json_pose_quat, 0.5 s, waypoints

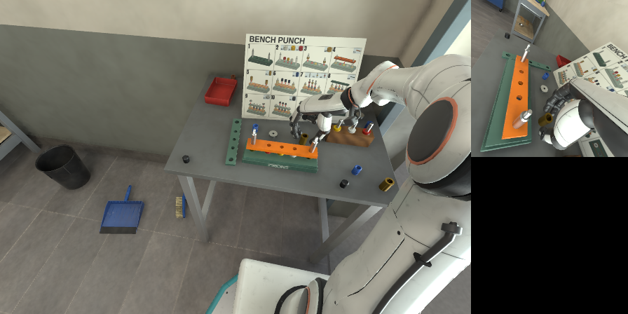R 600 30 37, 0 0 -100, 50 86 0, 36, tips 21 38 177, 34 95 178, 9 95 178, -14 57 94, -30 55 85. Base. Camera 16 171 597, 62 12 -78, 19 -98 0
{"arm": {"position": [0.600, 0.030, 0.037], "rotation": [0.001, -0.260, -0.965, 0.000], "gripper": 0.036, "thumb": [0.021, 0.038, 0.177], "index": [0.034, 0.095, 0.178], "middle": [0.009, 0.095, 0.178], "ring": [-0.014, 0.057, 0.094], "little": [-0.030, 0.055, 0.085]}, "base": [0.000, 0.000, 0.000]}

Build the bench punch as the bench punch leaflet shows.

{"arm": {"position": [0.600, 0.031, 0.037], "gripper": 0.023, "thumb": [0.021, 0.044, 0.177], "index": [0.034, 0.086, 0.178], "middle": [0.009, 0.088, 0.178]}}
